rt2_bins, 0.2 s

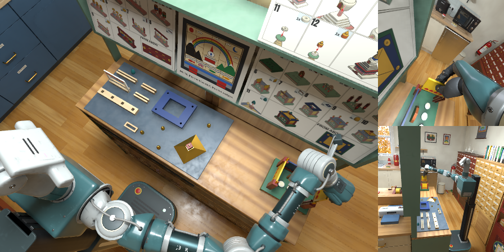R 525 -650 208, 16 -6 -98, -3 -100 6, 1, tips 15 37 124, 24 52 126, 7 54 125, -10 43 56, -22 42 51. Base. Camera 183 -367 1027, 30 26 -92, 57 -82 -5

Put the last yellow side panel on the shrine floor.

0 128 128 113 128 128 128 255 128 128 128 128 128 128 128 128 128 128 128 128 128 128 128 128 128 128
